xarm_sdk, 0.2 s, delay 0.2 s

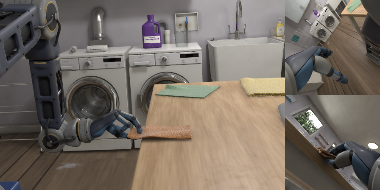R 643 -376 10, -2 -87 -50, -1 -50 87, 6, tips 13 28 104, 20 46 105, 5 47 105, -8 35 50. L 641 -41 215, 0 0 -100, -100 0 0, 81, tips 13 10 103, 18 -89 104, 3 -89 105, -11 -90 102. Camera -290 -481 318, 97 9 -22, 7 -100 -6
right.set_servo_cartesian([642.9, -376.4, 10.3, 120.0, 0.1, -1.5])
right.set_gripper_position(65)
right.move_thumb(12.8, 27.9, 104.0)
right.move_index(19.8, 46.3, 105.0)
right.move_middle(5.0, 47.2, 105.0)
right.move_ring(-8.3, 34.8, 49.6)
left.set_servo_cartesian([640.9, -40.5, 215.4, 179.9, 0.0, -90.0])
left.set_gripper_position(850)
left.move_thumb(12.6, 10.3, 103.3)
left.move_index(17.8, -89.0, 104.3)
left.move_middle(3.4, -89.5, 105.3)
left.move_ring(-10.6, -90.1, 102.1)

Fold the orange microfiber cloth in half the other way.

right.set_servo_cartesian([642.6, -383.9, 34.8, 131.3, 0.2, -1.5])
right.set_gripper_position(44)
right.move_thumb(12.9, 29.8, 103.6)
right.move_index(19.7, 45.0, 104.4)
right.move_middle(5.0, 46.2, 105.0)
right.move_ring(-8.3, 33.7, 52.9)
left.set_servo_cartesian([640.9, -40.6, 215.4, 179.9, 0.0, -90.0])
